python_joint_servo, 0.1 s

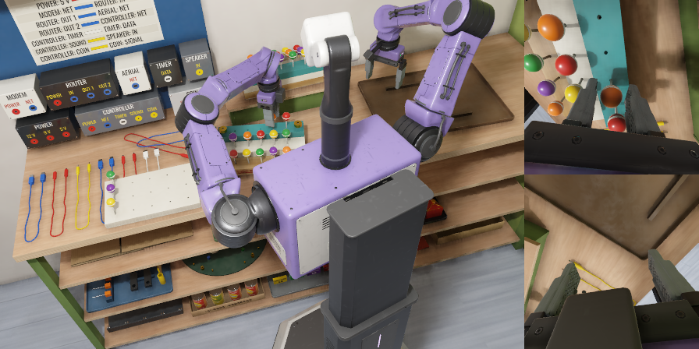R joints 170 34 -13 106 -15 -70 81, 441 -440 171, 0 0 -100, -90 -44 0, 94. L joints 110 -2 67 67 91 93 77, 522 -73 121, 0 0 -100, 68 -73 0, 38. Torso joints 706. Base. Camera -591 426 1159, 64 -25 -73, -46 -89 -9
right.servo_j([2.959, 0.588, -0.229, 1.845, -0.266, -1.216, 1.416])
right.gripper.move(0.094)
left.servo_j([1.915, -0.043, 1.173, 1.162, 1.581, 1.620, 1.345])
left.gripper.move(0.038)
torso.move(0.706)
base.move(0.000, 0.000, 0.000)

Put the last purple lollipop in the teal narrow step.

pass
